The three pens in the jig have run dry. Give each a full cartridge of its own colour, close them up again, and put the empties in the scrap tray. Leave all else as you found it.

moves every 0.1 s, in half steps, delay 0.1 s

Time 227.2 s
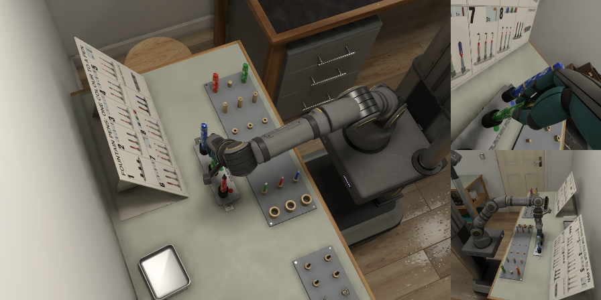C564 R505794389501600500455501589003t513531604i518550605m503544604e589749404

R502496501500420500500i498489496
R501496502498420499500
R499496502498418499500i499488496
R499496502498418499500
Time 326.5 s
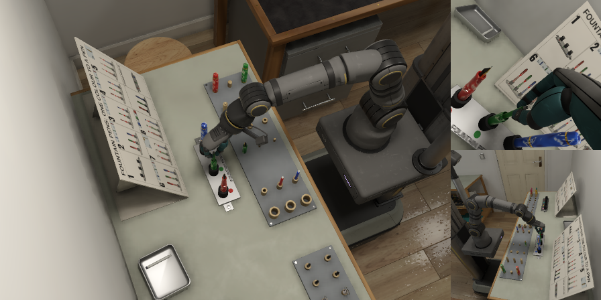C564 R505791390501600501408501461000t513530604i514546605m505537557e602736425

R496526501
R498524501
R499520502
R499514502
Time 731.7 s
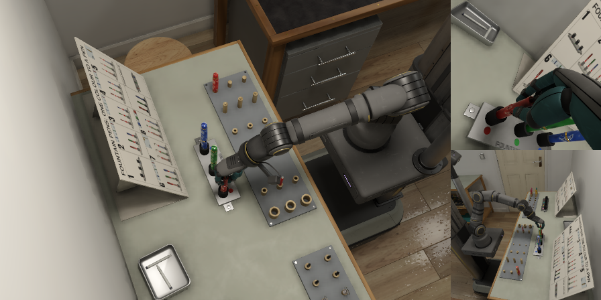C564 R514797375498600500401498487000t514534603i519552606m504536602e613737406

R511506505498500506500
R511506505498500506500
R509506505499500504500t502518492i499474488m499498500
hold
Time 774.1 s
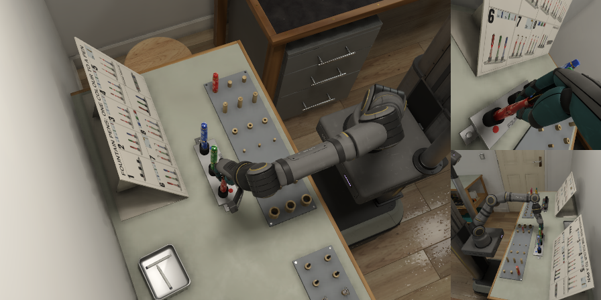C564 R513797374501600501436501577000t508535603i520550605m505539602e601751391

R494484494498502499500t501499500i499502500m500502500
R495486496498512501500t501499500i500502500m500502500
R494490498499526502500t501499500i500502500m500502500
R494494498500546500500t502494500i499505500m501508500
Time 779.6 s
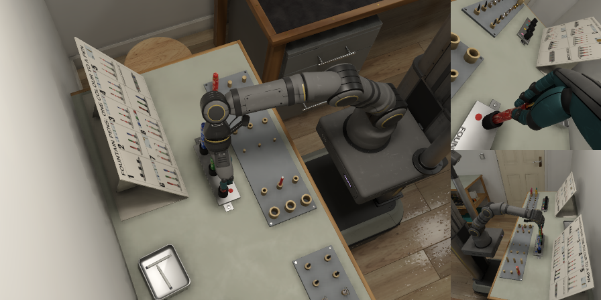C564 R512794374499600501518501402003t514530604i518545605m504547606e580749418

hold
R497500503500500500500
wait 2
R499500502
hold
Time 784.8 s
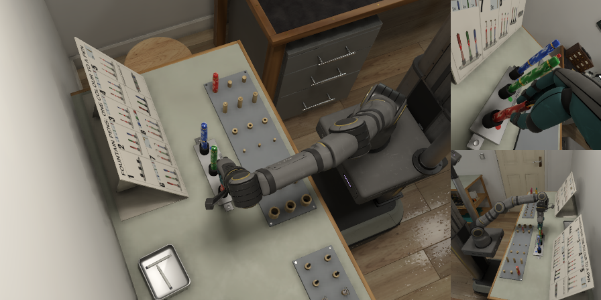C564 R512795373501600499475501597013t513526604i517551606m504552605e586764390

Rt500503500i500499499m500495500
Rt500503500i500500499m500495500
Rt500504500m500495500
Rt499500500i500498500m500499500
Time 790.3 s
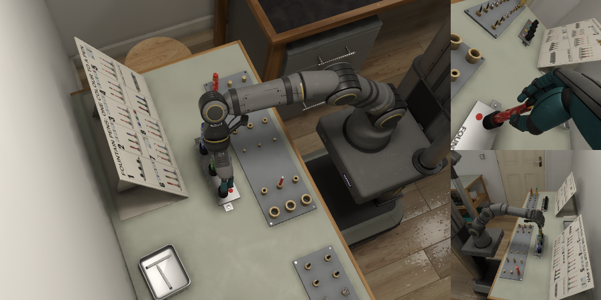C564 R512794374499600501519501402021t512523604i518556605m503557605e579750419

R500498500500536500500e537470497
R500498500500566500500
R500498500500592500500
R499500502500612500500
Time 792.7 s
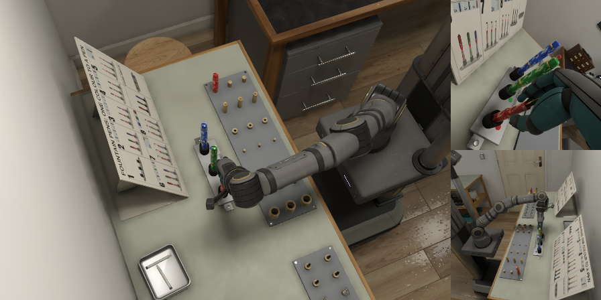C564 R512794373501600500474501597021t512522604i518556605m503557605e586763390

hold
Rt500503500i500495500m500496500
Rt500504500
Ri500495500m500495500
Rt500503500i500495500m500495500
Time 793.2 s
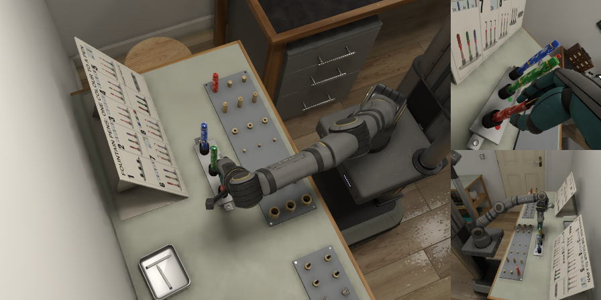C564 R512794373501600500474501597016t513525604i518552605m503554605e586764390

Rt500503500m500495500
Rt500503500i499500499m500495500
Rt500503500m500495500
Rt500503500m500495500
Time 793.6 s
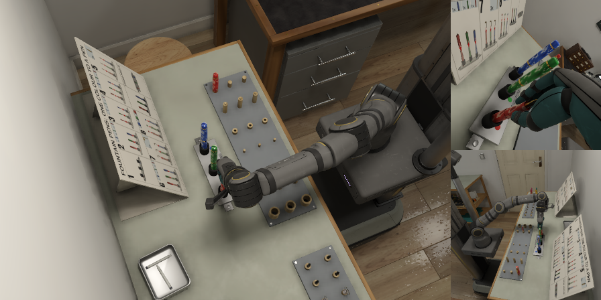C564 R512794373501600500474501597008t513528604i518550606m503548605e586764390

Rt500502500m500500499
Rt500503499i500496499m500499499
Rt501508497i500493498m500498498
Rt501512496i500491497m501495498
Rt500507498i500494499m501497499
hold
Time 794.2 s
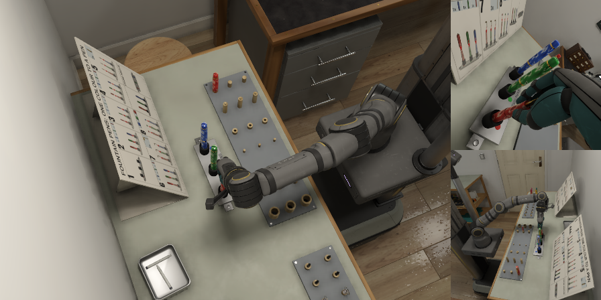C564 R512794373501600500474501597004t513531604i518550605m504545605e586764390

Ri499494498
R498498501500496500500t500508498i499493498m500496499
R498498501500480500500
R498498501500460500500
R499500502498434499500t501509497
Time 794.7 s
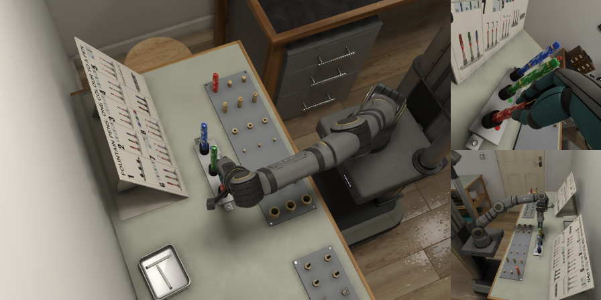C564 R512794373501600500469501595004t513530604i518550605m504545606e587763390

R500500500500416500500t501510496i500493497
R500500500500404500500t501511496i500492497m500496498
R500500500500400500500t501510497i500493498
R500500500500398500500t501511497i499493498
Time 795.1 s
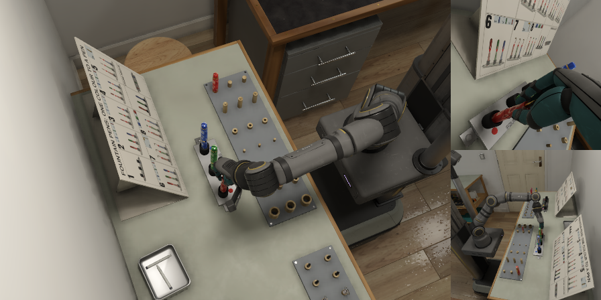C564 R512794373502600500432501573004t513531604i518549605m503545605e599751392

R500502500500396500500t501512496i499493497
R500502500500396500500t501511496
R499502502498398501500t500509497i499494498
R499502502498398499500t500508497i499495498
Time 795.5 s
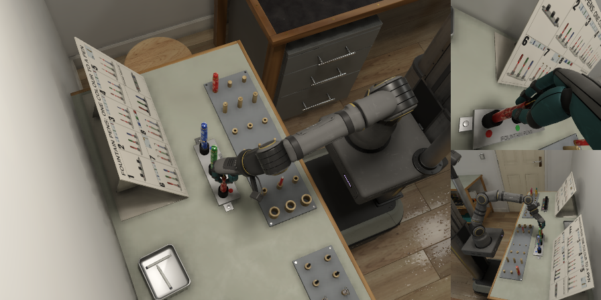C564 R512794374502600501403501526003t514531604i518549605m503544605e606740404

R499502502498398499500
R500502500500398500500t499510496i499493497
R499500502499398502500t499511496i499491497
R499500502498398501500
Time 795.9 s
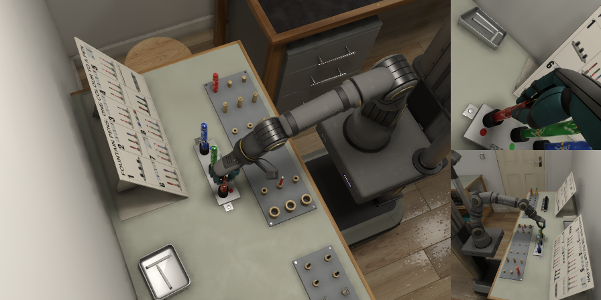C564 R512794374502600502404502471003t514531604i517550605m503544605e606736415

R499500502498398501500
R498500501498396499500
R498500501498396499500
R499500502498396499500
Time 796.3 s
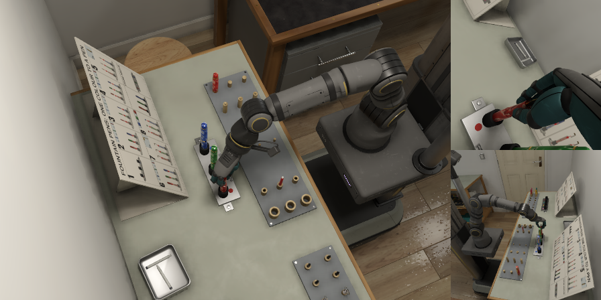C564 R512794375500600503434502425003t513532604i517550605m503544605e601736420

R499500502496396499500
R500500500496396499500
R500500500497402497500
R500500500499416498500
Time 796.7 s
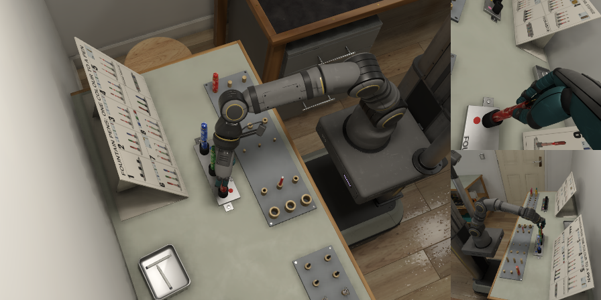C564 R511794375499600502484501401002t513532604i517550605m503544605e590741420

R500502500499436498500
hold
hold
hold
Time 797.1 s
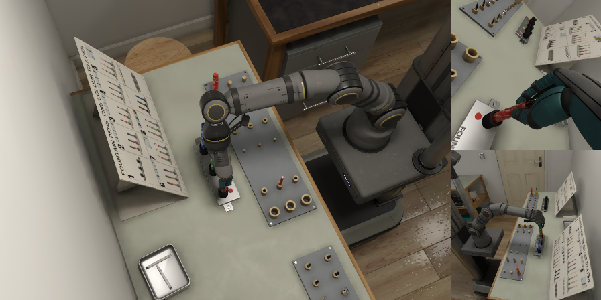C564 R511794374499600501517501401003t513531604i517549605m503544605e580749419

R502500501500498500500
hold
hold
hold
Rt499507498i500494498m500499499
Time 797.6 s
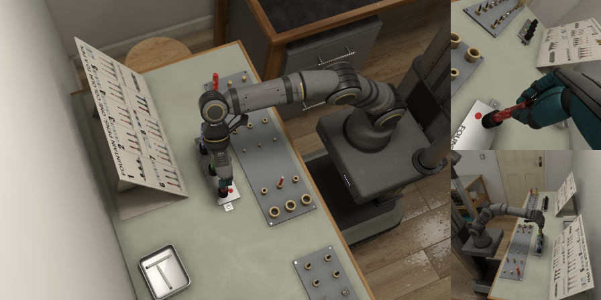C564 R511794374499600500519501402003t513531604i517549605m503544605e579750419

Rt500501500i500499500m500499500
R500500500t500499500i500501500m500501500
Rt500499500i500502500m500502500
Rt500498500i500502500m500503500
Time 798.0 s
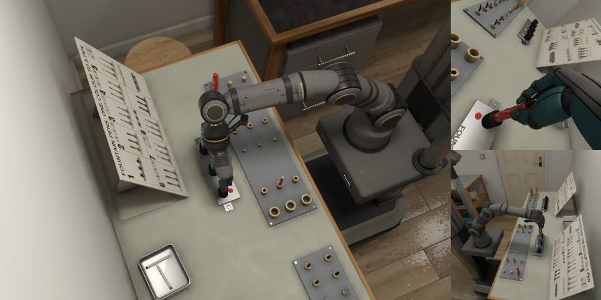C564 R511794374499600500519501402005t513529604i517551606m503545605e579750419

Rt500498500i500503500m500503500
Rt500493500i500506500m500511500
Ri500504500m500512500
Rt500496500m501508500
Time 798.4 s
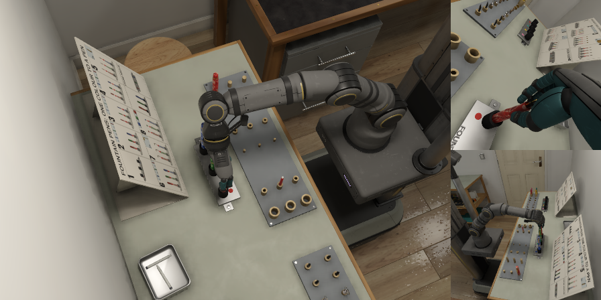C564 R511794374499600500519501402016t513525604i517555605m503552605e579750419

Rm501502500
Rm500499500
hold
R502500501500506500500
R502500501500524500500
R502500499500550500500e547460498
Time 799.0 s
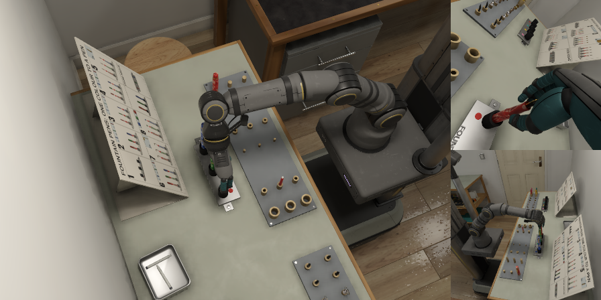C564 R511794374499600501518501402021t513522604i517556605m503556605e579750419

R501498498500580500500
R500498500500602500500
R499498502500616500500
R501498502500622500500
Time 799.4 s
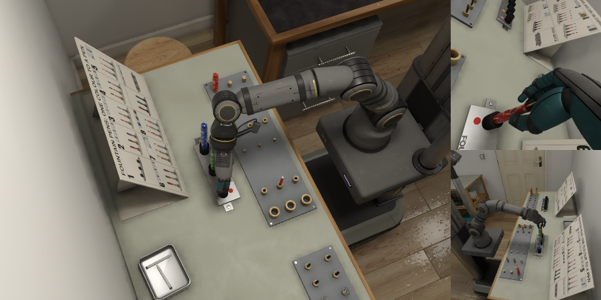C564 R512795374500600501483501401021t513522604i517556605m503556605e588743419

R500498500499624502500
R500496500499626502500
R501496498499626502500
R499496498499626502500
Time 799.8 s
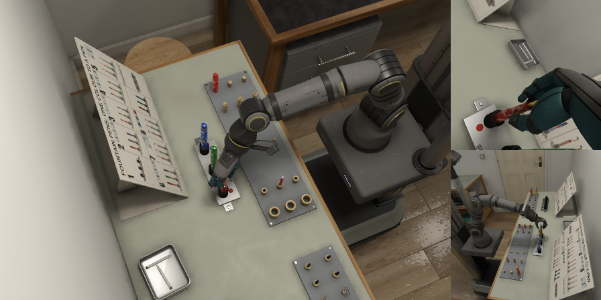C564 R512795374502600502425503433021t513522604i517556605m503556605e602736419

R497496497501624504500
R494496498503626505500
R492494498503626505500e501536406
R492494500503628503500
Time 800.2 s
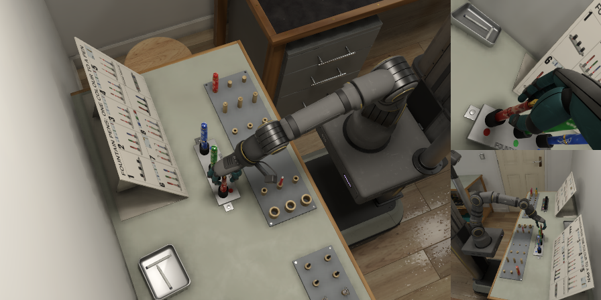C564 R513795374503600500400503494021t513522604i517556605m503556605e606736413

R494496498503628503500
R498498499503626503500
R498500499504626501500
R500500500504618501500
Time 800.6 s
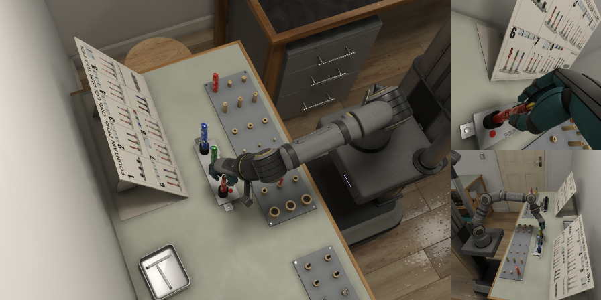C564 R512794373502600499420502559021t513522604i517556605m503556605e603745397

R502502499502602499500
R504504501502576499500
R504504501501546498500
hold
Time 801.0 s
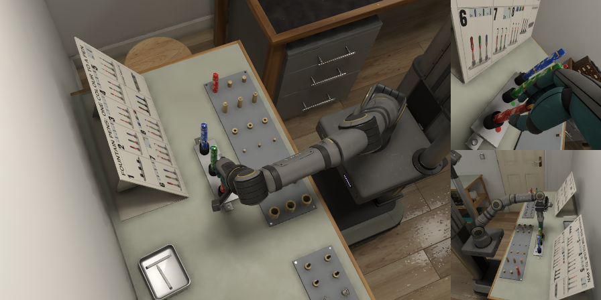C564 R511794373500600499465501594021t513522604i517556605m503556605e589760390

hold
hold
hold
hold
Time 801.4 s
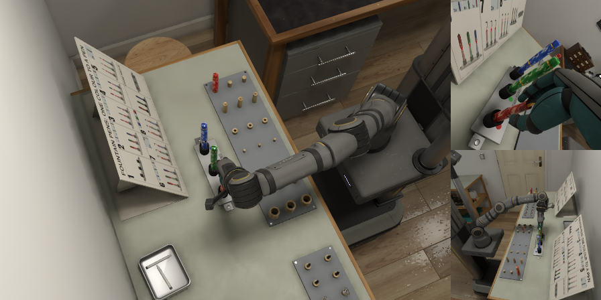C564 R512794373501600499475501597021t513522604i517556605m503556605e586764390

Rt500504500i500495500m500496500
hold
Rt500504500i500494500m500496500
Rt500504500i500494500m500495500
Rt499504500i500499499
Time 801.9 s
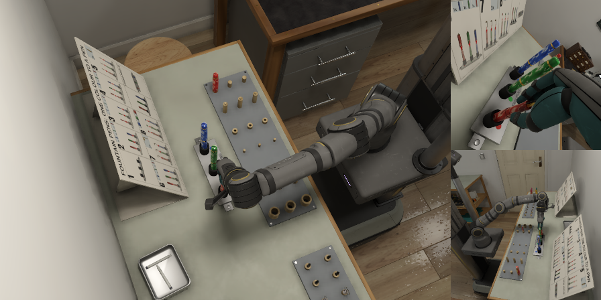C564 R512794373501600499475501597013t513526604i517552606m503552605e585764390

Rt499504500i500500499m500495500
Rt500504500m500495500
Rt500504500m501500500
Rt500502499i500497499m500499499
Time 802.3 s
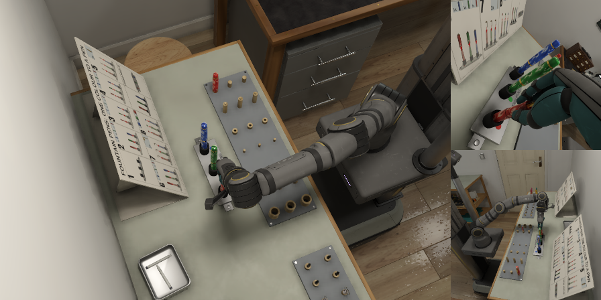C564 R512794373501600499475501597007t513530605i517552605m503548606e585764390

Rt501506497i500494498m500498498
Rt501509497i500493498m500496498
Rt501508497
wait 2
R499498502500484500500
R499498504500466500500
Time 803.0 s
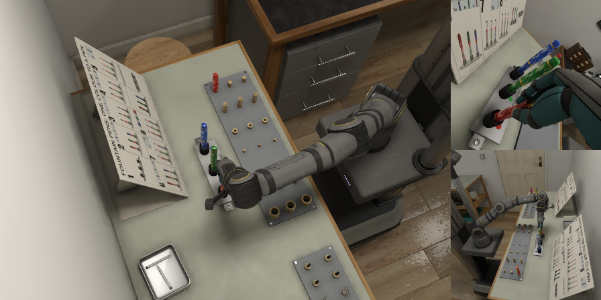C564 R512794373501600499474501597005t513532604i518550605m503548605e585764390

R499498504500442500500
R499498504500422500500
R501498502500406500500
R501498502500400500500
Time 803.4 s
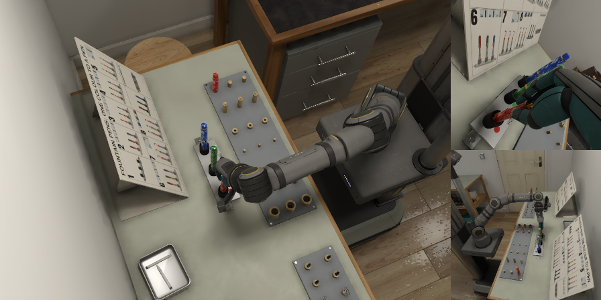C564 R512794373502600500446501584005t513531604i518549605m503547605e594756390

R501500502500398500500
R501500502500398500500t500510497
R501500502499396502500t500511496i499494498m501497499
R501500502499396502500t500512496
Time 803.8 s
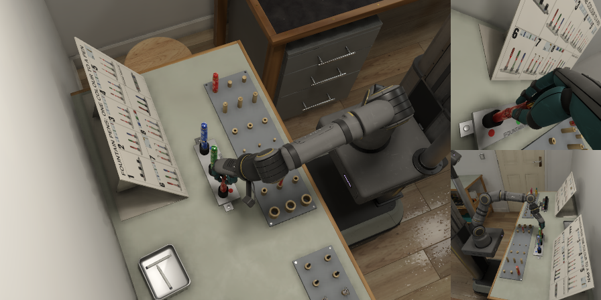C564 R512794373502600501410501543004t514531604i518549605m503547605e605743400

R501498502498398501500
R499498502498398499500i500493498
R499500502498398499500t499511496m500496498
R499500502500398500500
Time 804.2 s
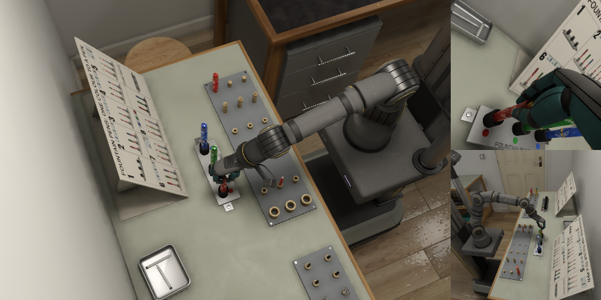C564 R512794374502600501401502489004t514532604i518550605m504547605e607736413

R499500502499398502500
R498498501498398501500
R498498501498396501500
R498498501498396499500
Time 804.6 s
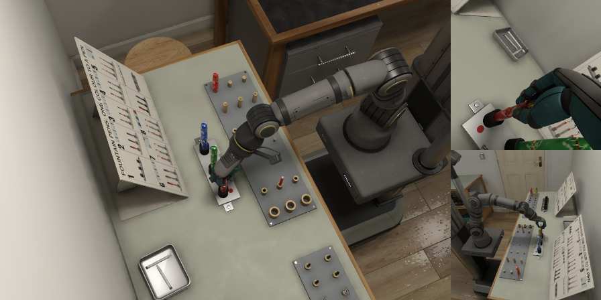C564 R512794374501600502421502438004t513532604i518550605m503548605e604735419

R498498501498396499500
R498498501498396499500
R498498501498396499500
R498498501498398499500
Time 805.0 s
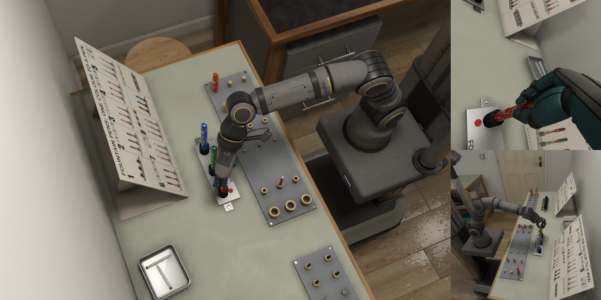C564 R512794375500600502466502406004t513532604i518549605m503548605e594739420

R498498499498412499500
R500500500498430499500e437552487
R500500500498456499500
hold
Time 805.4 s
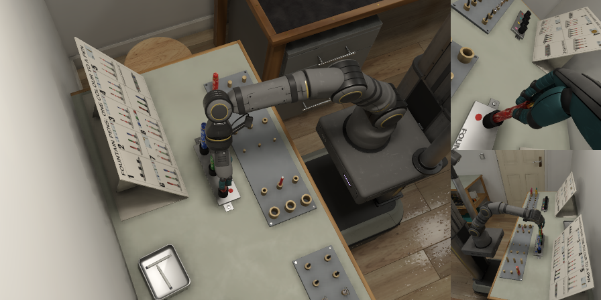C564 R511794375499600501512501401004t513532604i518549605m503547605e582747419

R501500498500490500500
hold
hold
hold
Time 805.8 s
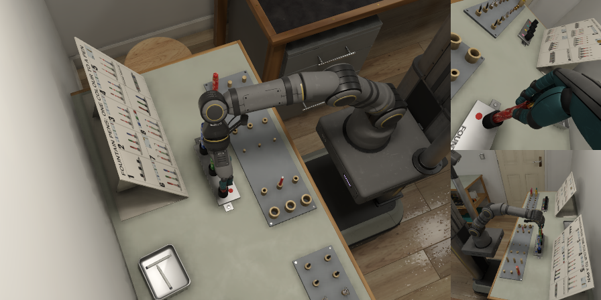C564 R511794375499600500519501402004t513531604i518549605m503547605e579750418

Rt500508497i499495498m500497499
Rt500503499i500498499m500499499
R500500500t500499500i500501500m500501500
Ri500502500m500502500
Rt500499500i500502500m500503500
Rt500498500i500503500m500503500
Rt500495500i500506500m500507500
Rt500494500i500504500
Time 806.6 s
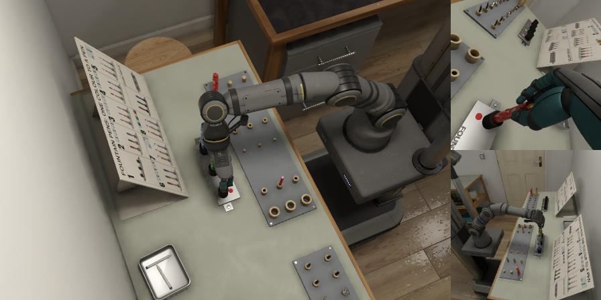C564 R511794374499600501519501402009t513528604i518551605m503550605e579750418

Ri500503500
hold
hold
hold
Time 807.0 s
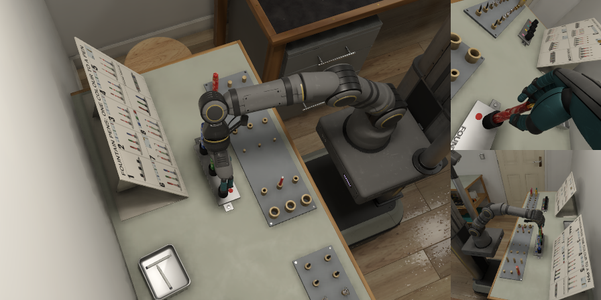C564 R511794374499600501519501402020t513523604i518556605m503556605e579750418

R500498500500504500500
R500500500500520500500
R502500501500540500500
R502498501500570500500
R502498501500596500500
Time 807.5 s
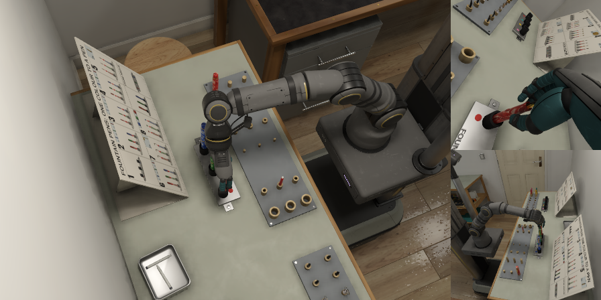C564 R511795374499600501507501400021t513523604i518556605m503556605e581748418

R502498501500614500500
R501498502500622500500
R499498502499624502500
R498496499499626502500
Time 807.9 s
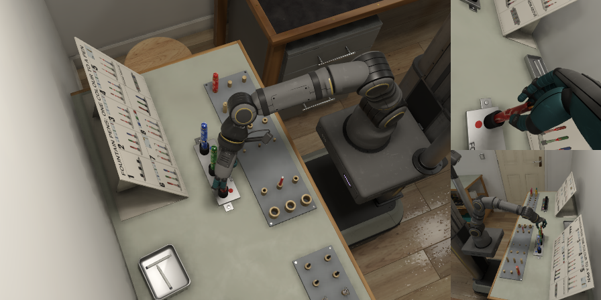C564 R512795374501600502449502414021t513523604i518556605m503556605e595739420

R498496499499624502500
R499496498499624502500
R497496497501624504500
R497496497501626504500e520518429
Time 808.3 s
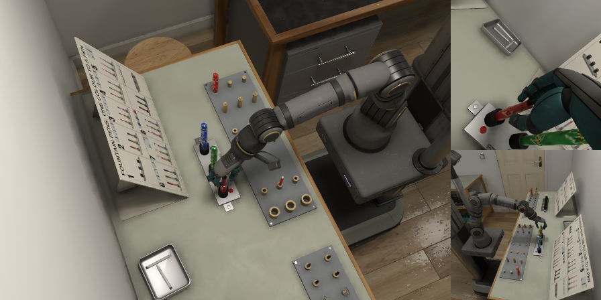C564 R513795374503600501406503465021t513523604i518556605m503556605e605735418

R494494498503628505500
R494494500503628503500
R496494501503628503500
R496496499503626503500
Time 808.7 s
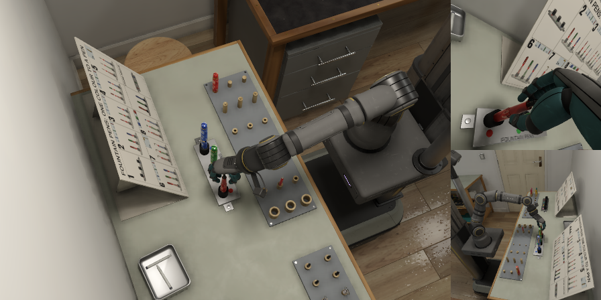C564 R512794374503600499405503532021t513523604i518556605m503556605e606739407

R498498499504626501500
R498498499504624501500
R500502500502608499500
R502502499502584499500
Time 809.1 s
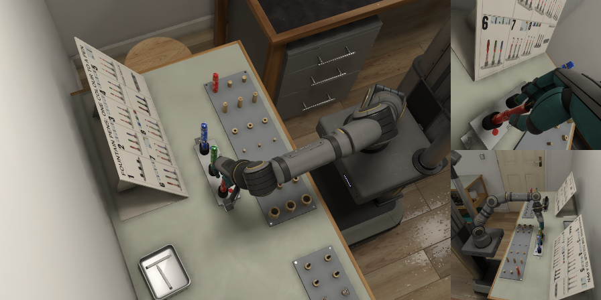C564 R511793373501600499446501584021t513523604i518556605m503556605e598752392

R502504501502554499500
hold
R501502502
hold
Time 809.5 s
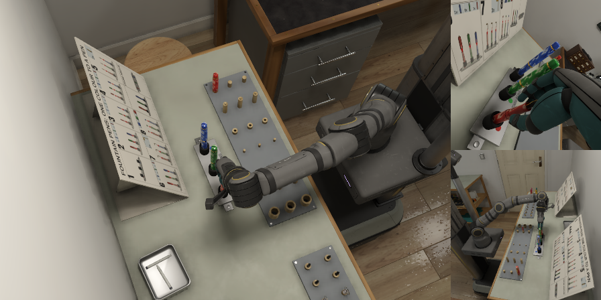C564 R511794373500600500474500597021t513523604i518556605m503556605e586764390

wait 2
Rt500503500i500499500m500498500
Rt500505500i500497500m500496500
Ri500497500
Rt500504500i500496500m500496500
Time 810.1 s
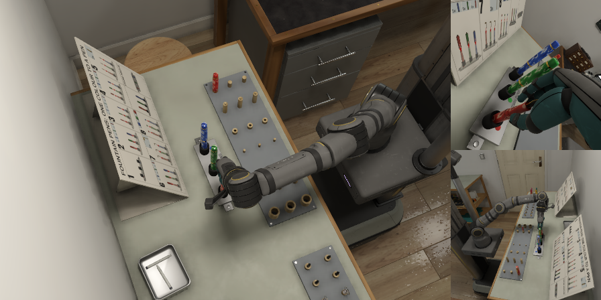C564 R512794373501600500475500597017t513525604i518555605m503554605e585764390

Rt500503500i500496500m500496500
Rt500503500i500496500m500496500
Rt500504500i500496500m500496500
Rt499502500i500496500m500496500
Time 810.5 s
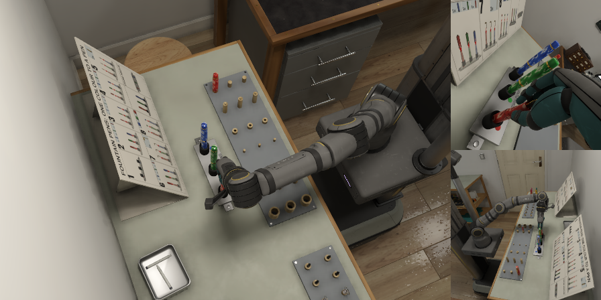C564 R512794373501600500475500597008t513529604i518550605m503549605e585764390

Rt500501500i499500500m501500500
Rt500506498i499497499m501499499
Rt501511496i499494497m500498498
Rt501513495i500492497m500496498
hold
Ri499492497m500495498
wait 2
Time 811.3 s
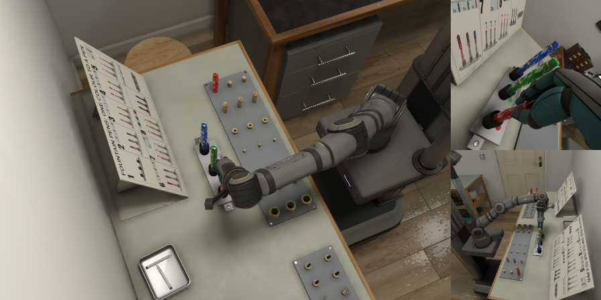C564 R512794373501600500475500597004t513531604i518548605m503548605e585764390

hold
hold
R501498502
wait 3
R501498502498486499500
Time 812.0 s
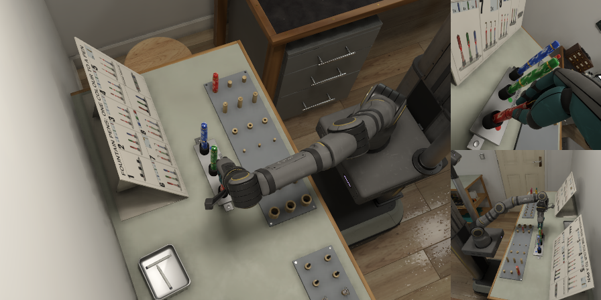C564 R512794373501600500475500597004t513531604i517548605m503547605e585764390

R501500502498466499500
R501500502500440500500
R501500502500420500500
R503500503500406500500
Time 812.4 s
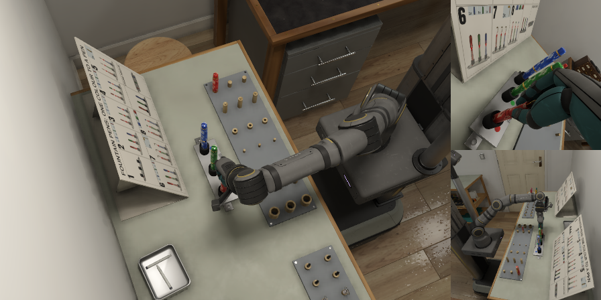C564 R512794373501600499457501590004t514531604i517548605m503547604e591759390

R503500503500400500500t498512496m501497499
R503500503500396500500
R501500502500396500500
R501502502500396500500
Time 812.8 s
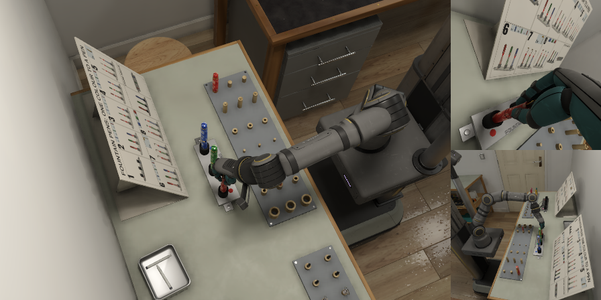C564 R512794373502600500417501556004t515531604i517548605m503547605e603746397

R501502502500396500500
R501502502500396500500
R501502504500396500500
R501502504498396501500
